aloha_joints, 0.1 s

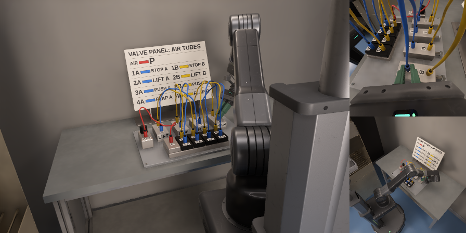R joints 16 61 54 36 99 -135, 598 -70 72, -30 69 -66, 92 40 0, 13. Torso joints 465. Base. Camera -451 244 523, 92 -9 -38, -13 -99 -7
[0.272, 1.060, 0.938, 0.633, 1.731, -2.349, 0.12, 0.465, 0.000, 0.000, 0.000]

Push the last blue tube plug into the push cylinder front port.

[0.271, 1.081, 0.939, 0.629, 1.714, -2.359, 0.00, 0.465, 0.000, 0.000, 0.000]
